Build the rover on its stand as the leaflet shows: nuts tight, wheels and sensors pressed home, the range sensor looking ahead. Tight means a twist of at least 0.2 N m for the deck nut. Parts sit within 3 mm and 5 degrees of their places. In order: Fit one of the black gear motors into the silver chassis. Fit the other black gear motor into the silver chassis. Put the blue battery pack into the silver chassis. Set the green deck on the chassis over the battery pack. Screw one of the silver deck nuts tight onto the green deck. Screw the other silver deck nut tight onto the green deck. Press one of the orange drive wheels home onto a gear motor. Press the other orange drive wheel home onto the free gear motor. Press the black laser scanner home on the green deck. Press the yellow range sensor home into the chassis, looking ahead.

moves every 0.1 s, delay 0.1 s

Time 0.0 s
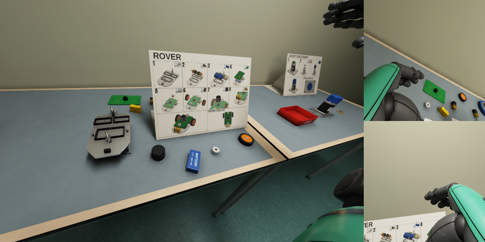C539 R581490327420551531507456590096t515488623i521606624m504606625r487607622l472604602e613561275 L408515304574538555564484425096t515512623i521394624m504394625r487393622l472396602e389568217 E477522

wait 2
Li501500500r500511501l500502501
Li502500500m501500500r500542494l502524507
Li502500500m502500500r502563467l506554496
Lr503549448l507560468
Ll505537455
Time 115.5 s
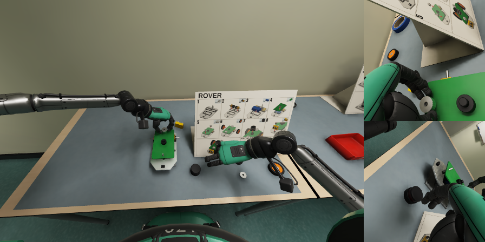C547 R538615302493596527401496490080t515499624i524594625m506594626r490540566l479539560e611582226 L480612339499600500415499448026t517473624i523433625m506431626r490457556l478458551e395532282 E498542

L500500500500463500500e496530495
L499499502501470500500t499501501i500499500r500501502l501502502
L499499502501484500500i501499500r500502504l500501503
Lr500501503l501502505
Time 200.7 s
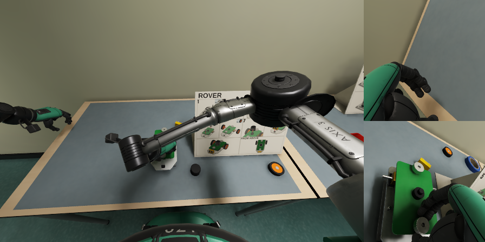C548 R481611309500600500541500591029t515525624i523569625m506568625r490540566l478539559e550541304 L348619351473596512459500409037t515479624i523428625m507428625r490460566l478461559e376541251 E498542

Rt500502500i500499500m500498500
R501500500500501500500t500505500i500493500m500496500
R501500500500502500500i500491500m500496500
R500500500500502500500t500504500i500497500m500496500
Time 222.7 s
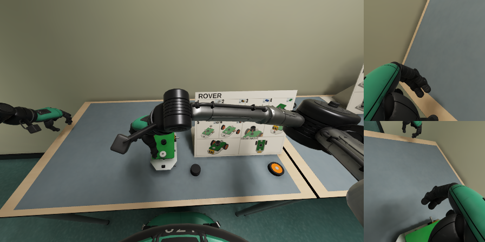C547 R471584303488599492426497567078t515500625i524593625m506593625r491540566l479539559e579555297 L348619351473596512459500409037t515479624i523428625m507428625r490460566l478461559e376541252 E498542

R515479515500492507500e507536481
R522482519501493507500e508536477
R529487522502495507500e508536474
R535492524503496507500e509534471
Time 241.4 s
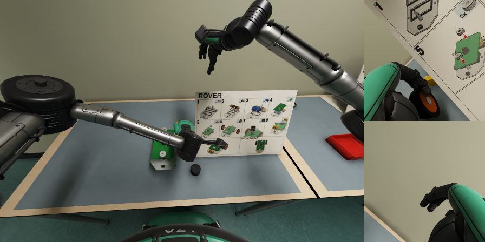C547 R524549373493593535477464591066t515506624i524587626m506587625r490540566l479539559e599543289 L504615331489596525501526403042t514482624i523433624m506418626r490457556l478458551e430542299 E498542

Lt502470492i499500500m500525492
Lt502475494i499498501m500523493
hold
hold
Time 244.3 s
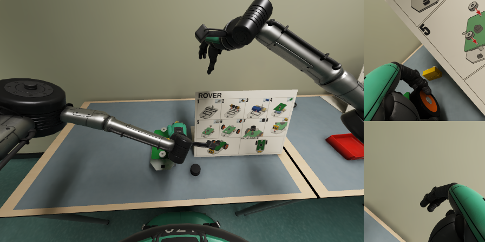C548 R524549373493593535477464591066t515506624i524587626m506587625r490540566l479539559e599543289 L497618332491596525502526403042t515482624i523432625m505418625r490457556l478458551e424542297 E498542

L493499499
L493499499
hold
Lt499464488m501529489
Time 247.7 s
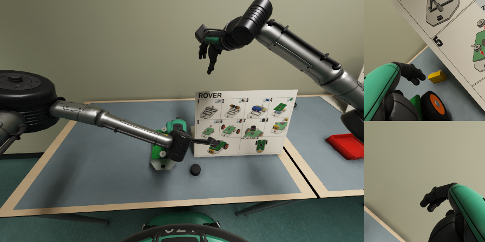C548 R524549373493593535477464591066t515506624i524587626m506587625r490540566l479539559e599543289 L497610330493596526502526403084t515500624i523402624m506400625r490460563l479460556e422538297 E498542

L457466509502512490500i500503501m500504500l500500502
L445467513502514493500m500504500r500499502e422479447
L441468514502514498500l500500502e431479439
L441468515502514503500e445483437
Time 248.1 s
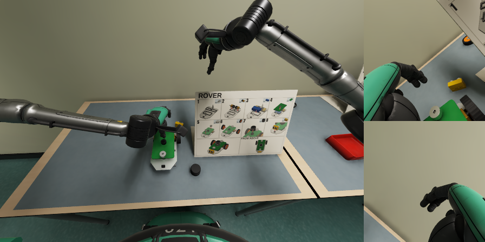C548 R524549373493593535477464591066t515506624i524587626m506587625r490540566l479539559e600543289 L480596334507596528488529405079t515500624i524406625m506406625r490460565l478461558e398529284 E498542

Re500498500 L443468516502513507500e458489440
Re500498500 L445468516502513508500e469494445
L448471515502512508500e476505452
L457476512502509506500
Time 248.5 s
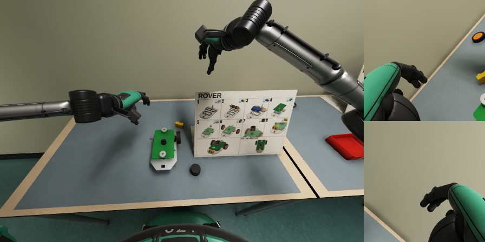C547 R524549373493593535477464591066t515506624i524587626m506587625r490540566l479539559e599543289 L456583341504595530468529410078t515500624i524406625m506406625r490460566l478461560e379524259 E498542

L469484508501506505500
L484491505500504503500
hold
hold
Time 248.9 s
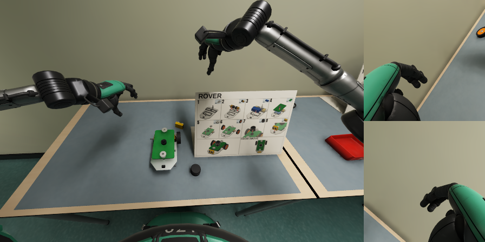C547 R524549373493593535477464591066t515506624i524587626m506587625r490540566l479539559e600543289 L446578344501595531459528413078t515500624i524406625m506406625r490460566l478461560e375527248 E498542

hold
hold
hold
L500501499
hold
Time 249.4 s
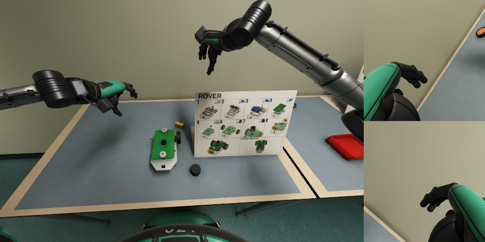C547 R524549373493593535477464591066t515506624i524587626m506587625r490540566l479539559e600543289 L446578344501595531459528413078t515500624i524406625m506406625r490460566l478461560e375527248 E498542

hold
L500500500
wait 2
B496500500
B484500500
B468499500
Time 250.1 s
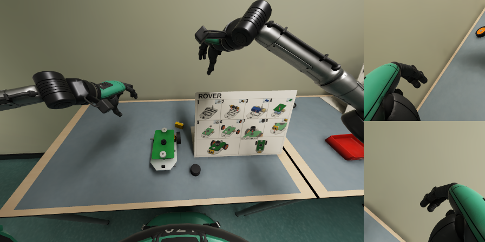C548 R524549373493593535477464591066t515506624i524587626m506587625r490540566l479539559e600543289 L446578344501595530459528413078t515500624i524406625m506406625r490460566l478461560e375527248 E498542

B454499500
B447499500
B448500500
B456499500
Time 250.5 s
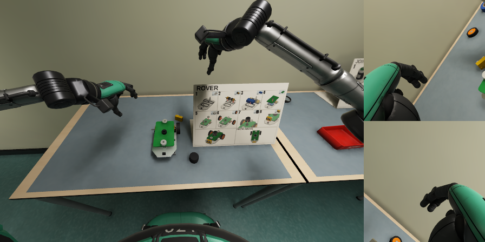C547 R524549373493593535477464591066t515506624i524587626m506587625r490540566l479539559e599543289 L446578344501595531459528413078t515500624i524406625m506406625r490460566l478461560e375527248 E498543

B470500500
hold
B497500495
B499498486
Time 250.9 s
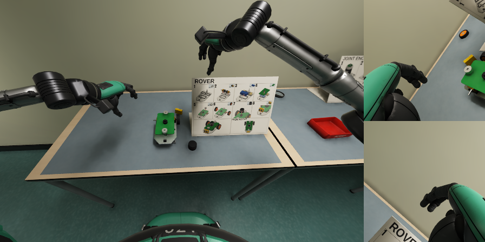C547 R524549373493593536477464590066t515506624i524587626m506587625r490540566l479539559e599543291 L446577344501595531459529413078t515500624i524406625m506406625r490460566l478461560e375527250 E498542

B498498475
B497497466
B496497457
B495496448
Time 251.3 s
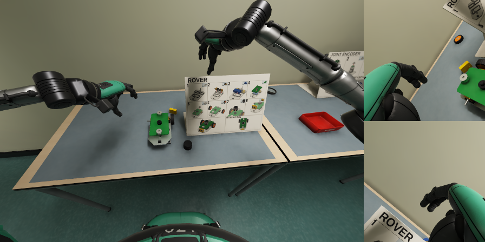C547 R524549373493593535477464591066t515506624i524587626m506587625r490540566l479539559e600543289 L446578344501595531459528413078t515500624i524406625m506406625r490460566l478461560e375527248 E498543

B495496440
B495495433
B495495427
B494494422
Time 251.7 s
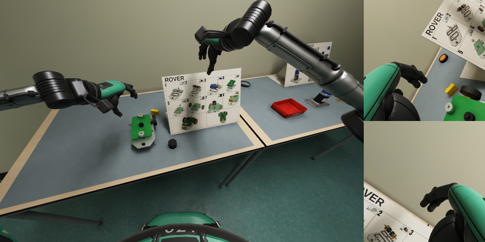C547 R524549373493593535477464591066t515506624i524587626m506587625r490540566l479539559e600543289 L446578344501595531459528413078t515500624i524406625m506406625r490460566l478461560e375527248 E498542

B493494418
B492494416
B492494414
B493494414
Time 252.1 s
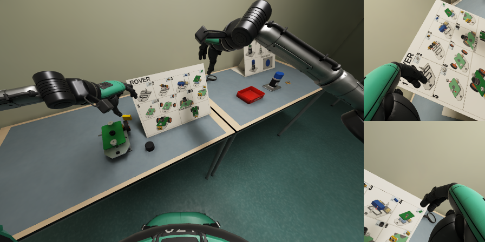C547 R524549373493593535477464591066t515506624i524587626m506587625r490540566l479539559e599543289 L446578344501595530459528413078t515500624i524406625m506406625r490460566l478461560e375527248 E498542

B493494415
B493494418
B493495422
B494495426
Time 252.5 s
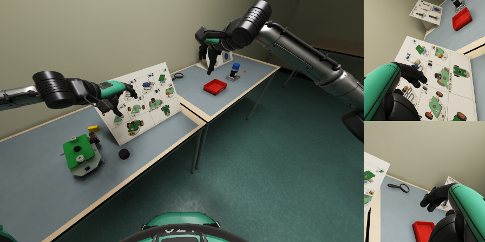C547 R524549373493593535477464591066t515506624i524587626m506587625r490540566l479539559e600543289 L446578344501595530459528413078t515500624i524406625m506406625r490460566l478461560e375527248 E498542

B494495432
B495495439
B495496447
B496497455
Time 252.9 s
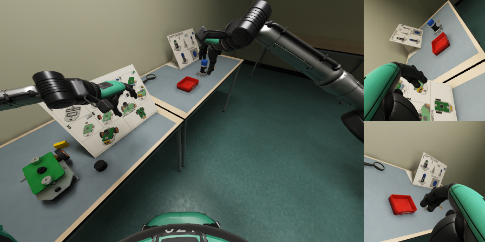C547 R524549373493593535477464591066t515506624i524587626m506587625r490540566l479539559e599543289 L446578344501595531459528413078t515500624i524406625m506406625r490460566l478461560e375527248 E498542

B497498464
B498498473
B499498483
B500501493
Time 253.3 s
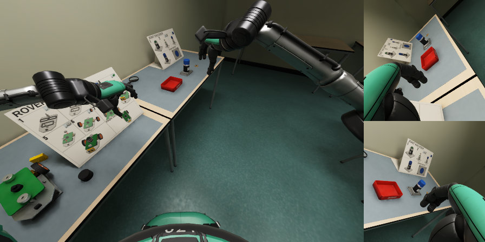C547 R524549373493593535477464591066t515506624i524587626m506587625r490540566l479539559e600543289 L446578344501595531459528413078t515500624i524406625m506406625r490460566l478461560e375527249 E498542

B505509499
B513522501
B521535501
B525544500
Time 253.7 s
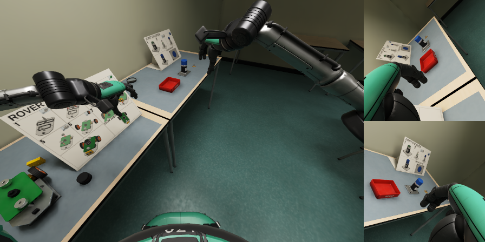C547 R524549373492593535477464590066t515506624i524587626m506587625r490540566l479539559e597543290 L445577344500595531459528413078t515500624i524406625m506406625r490460566l478461560e373527250 E498542

B526546500
B524541500
B518531500
R507498497500500501500 B509517500
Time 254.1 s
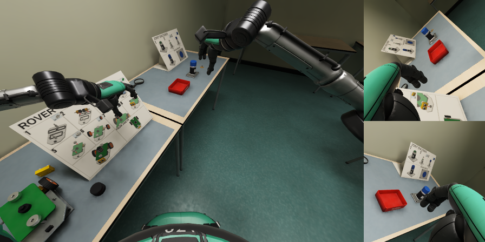C548 R525549373493594535477465591066t515506624i524587626m506587625r490540566l479539559e601543288 L446579344501595530460528413078t515500624i524406625m506406625r490460566l478461560e377527247 E498543

hold
hold
hold
hold
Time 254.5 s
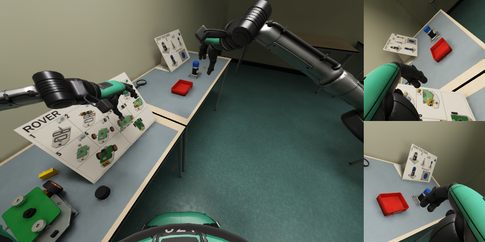C547 R524549373493593535477464591066t515506624i524587626m506587625r490540566l479539559e599543289 L445578344501595531459528413078t515500624i524406625m506406625r490460566l478461560e374527249 E498542

hold
hold
hold
hold
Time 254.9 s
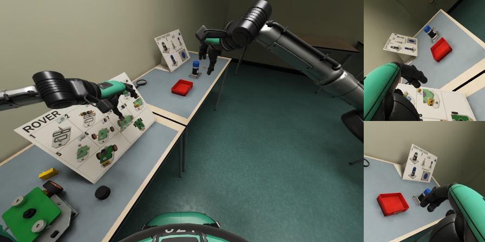C547 R525549373493594535477465591066t515506624i524587626m506587625r490540566l479539559e600543289 L446578344501595530459528413078t515500624i524406625m506406625r490460566l478461560e375527248 E498543

hold
hold
L496494509502501503500
L492486519505502507500
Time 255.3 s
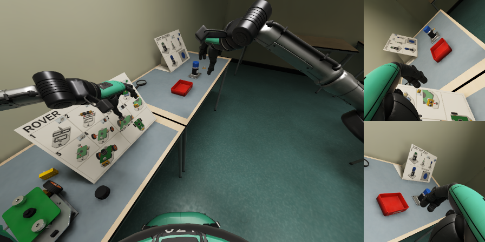C547 R524549373492593535477464591066t515506624i524587626m506587625r490540566l479539559e599543289 L446578344501595531459528413078t515500624i524406625m506406625r490460566l478461560e375527248 E498542

L489475531509502512500
L486467539512503515500
L483459544513503516500
L481457545512502516500e511480517
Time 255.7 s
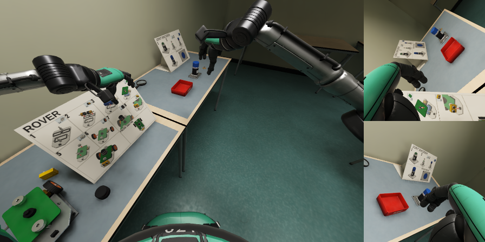C547 R524549373493593535477465591066t515506624i524587626m506587625r490540566l479539559e600543289 L441569356488590541452531418078t515500624i524406625m506406625r490460566l478461560e377523254 E498542

L479455544512501515500e513479517
L475455542511500514500
L468460539509498512500
L460464537507497511500
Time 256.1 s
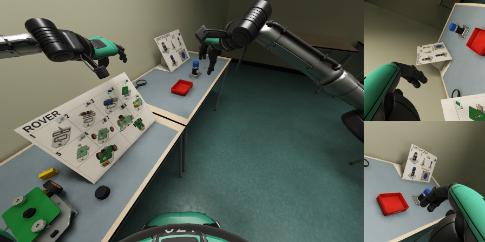C547 R524549373493594535477465591066t515506624i524587626m506587625r490540566l479539559e600543289 L431550375471578555443532424078t515500624i524406625m506406625r490460566l478461560e382515260 E498542

L450478532503496508500
L442492527499495506500e505495505
L437510518496495503500e502500504
L439522511494495501500
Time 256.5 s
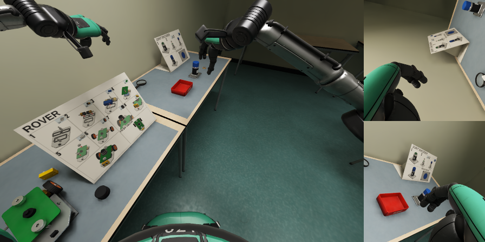C547 R524549373493593535477464591066t515506624i524587626m506587625r490540566l479539559e599543289 L411541388459572556444528422078t515500624i524406625m506406625r490460566l478461560e385512264 E498542

L442536503493495499500
L447542498492496498500
L452547493491497497500
L457550490491498496500
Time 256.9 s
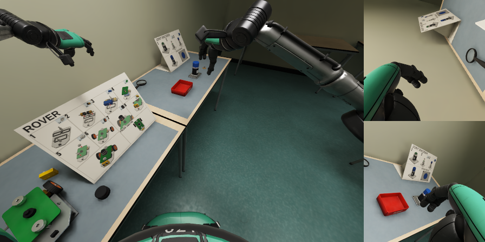C547 R524549373493593535477465591066t515506624i524587626m506587625r490540566l479539559e600543289 L387554390456577546449520417078t515500624i524406625m506406625r490460566l478461560e384517265 E498542

L462553486491498495500e496518500
L465556483491498495500e497518499
L469556480491499495500e496521498
L472558477491500495500e496523499
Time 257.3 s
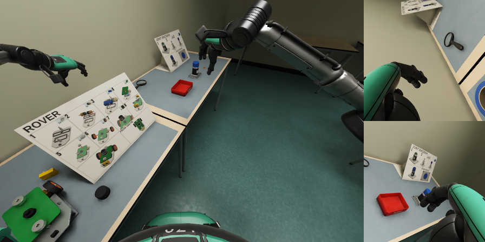C547 R524549373492593535477465591066t515506624i524587626m506587625r490540566l479539559e600543289 L371576385460585534452512413078t515500624i524406625m506406625r490460566l478461560e382525265 E498542

L476558474491500494500e497521496
L479557473491500494500
L483555471492500494500
L487553471493500494500
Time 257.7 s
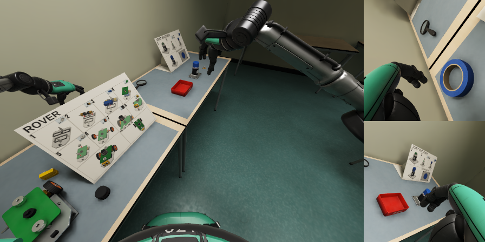C547 R524549373492593535477464591066t515506624i524587626m506587625r490540566l479539559e600543289 L361600374467592522453505412078t515500624i524406625m506406625r490460566l478461560e381534264 E498542

L491541476494500495500
L494530483496500497500
L498515491
L499505496499500500500
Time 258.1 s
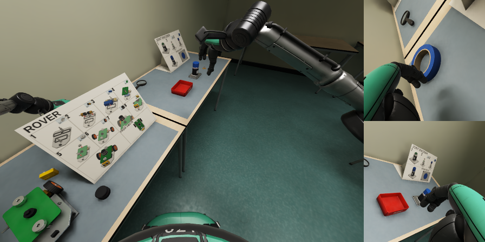C547 R524549373493593535477465591066t515506624i524587626m506587625r490540566l479539559e600543289 L357619364474595514453501412078t515500624i524406625m506406625r490460566l478461560e381542263 E498542

hold
hold
hold
hold
hold
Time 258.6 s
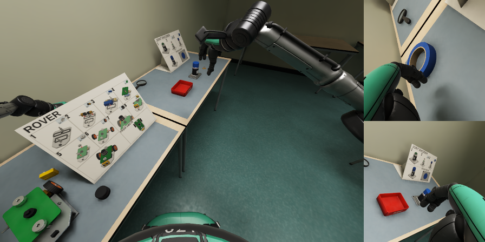C547 R524549373493593535477465591066t515506624i524587626m506587625r490540566l479539559e600543289 L357620363474596513453500412078t515500624i524406625m506406625r490460566l478461560e381542262 E498542

L501499501
hold
hold
hold
L494503493t500497500i500501500
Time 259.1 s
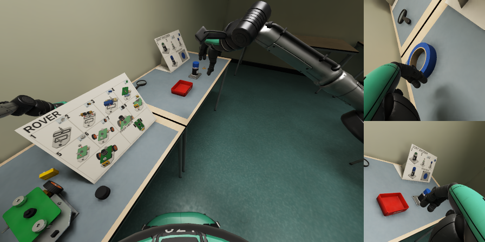C547 R524549373493593535477465591066t515506624i524587626m506587625r490540566l479539559e600543289 L357620363474596513453500412078t515500624i524406625m506406625r490460566l478461560e381542263 E498542

L487507485t500490501i500504500m500504500l501500499
L479512477500499499500t500497500i500502500m500503500l501500500
L475517475t500495500i500502500
L479520481500499500500t500502500i500502500m500502500
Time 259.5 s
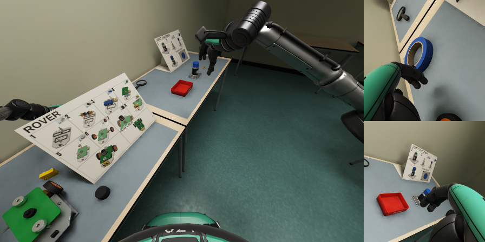C547 R524549373492593535477465591066t515506624i524587626m506587625r490540566l479539559e600543289 L353623358474596513454500411069t515493624i524409625m506409625r490460566l479460559e379543259 E498542

L487521490t500502500
L494518497i500501500m500501500
L497515500
L499508500
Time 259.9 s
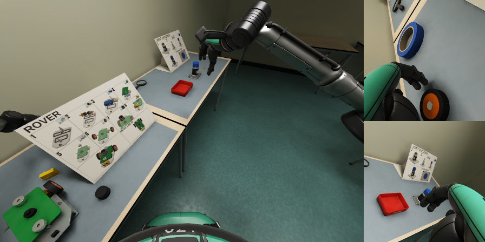C547 R524549373493593535477465591066t515506624i524587626m506587625r490540566l479539559e600543289 L346631353474596513454500411070t515495624i524411625m506411625r490460566l479461560e380548259 E498542

hold
hold
L500500500
hold
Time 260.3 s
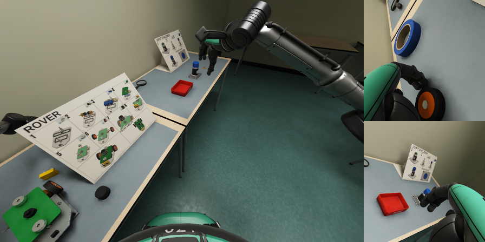C547 R524549373493593535477465591066t515506624i524587626m506587625r490540566l479539559e600543289 L346633353474596513454500411070t515495624i524411625m506411625r490460566l479461560e381550260 E498542

hold
Lt500496500i500503500m500503500
Lt500491500i500508500m500508500
Lt500487500i500512500m500512500
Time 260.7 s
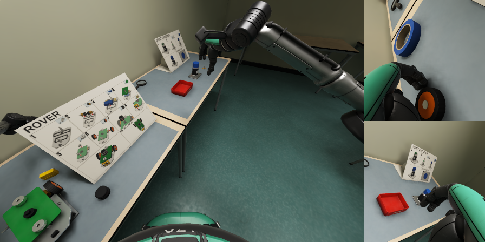C547 R524549373493593535477465591066t515506624i524587626m506587625r490540566l479539559e600543289 L346633353474596513454500411066t515493624i523412625m506412625r490460566l479461560e381550260 E498542

Lt500488500i500512500m500512500
Lt500497500i500501500m500501500
Lt501482497i499506499m500506498r500500498l500500498
Lt502467492i499513498m500513496r500500497
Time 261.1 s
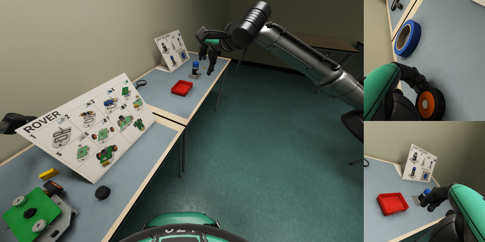C547 R524549373492593535477465591066t515506624i524587626m506587625r490540566l479539559e600543289 L346633353474596513454500411053t515487625i524420625m506420625r490460566l479461559e381550260 E498542

Lt503461489i499518497m500518495r500500497l500500497
Lt503464490r500500497
Lt503461488i498522496m499522494r500500497l501499498
L501499500r500500497l501499498
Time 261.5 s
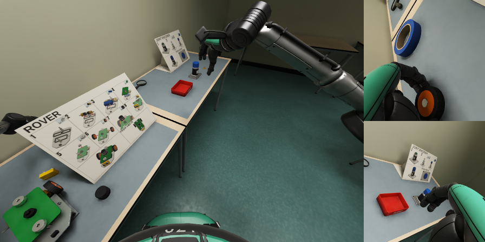C547 R524549373493593535477465591066t515506624i524587626m506587625r490540566l479539559e600543289 L346633353474596513454500411049t515484624i524420625m507419625r490460562l479460556e381550260 E498542

L501491499r500500497l500499498
L500481499
L499473500t504462489i498519497m500519495r500499497l500500498
L500472500t503464490i499518497m500518495
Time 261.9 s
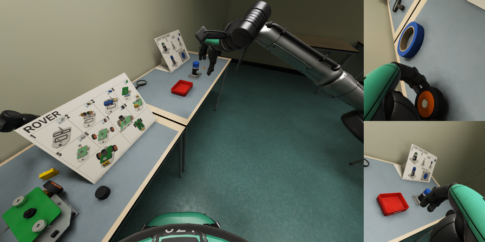C547 R524549373493594535477465591066t515506624i524587626m506587625r490540566l479539559e600543289 L346628352474596513454500411049t515485624i524421625m506420625r490460559l479459554e380548258 E498542

L500481500t503465490i499517497l500499498
Lt503467491m500517496r499499499
L500499500i498516498l500499499
Lt503468492m500516496r499498499
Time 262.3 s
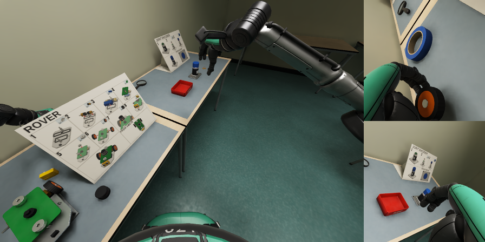C547 R524549373493593535477465591066t515506624i524587626m506587625r490540566l479539559e600543289 L346622353474596513454500411049t515485624i524421625m506420625r490459557l478458552e378544256 E498542

hold
Lt502469492 B500500501
B500499508
B499497521
